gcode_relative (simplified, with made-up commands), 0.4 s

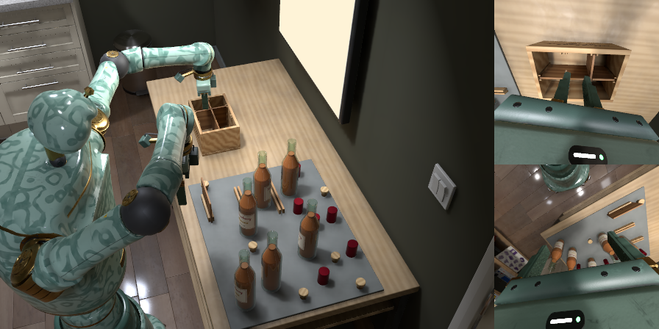R 346 45 1180, 0 0 -100, 0 100 0, 110. L 368 642 984, 0 0 -100, -7 100 0, 24. Base. Camera 499 -907 2161, 1 72 -69, 100 -2 -1

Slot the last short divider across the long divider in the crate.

T2 G91 G1 X10.8 Y-64.8 Z19.4 A0.0 B0.0 C-16.0 S24.1
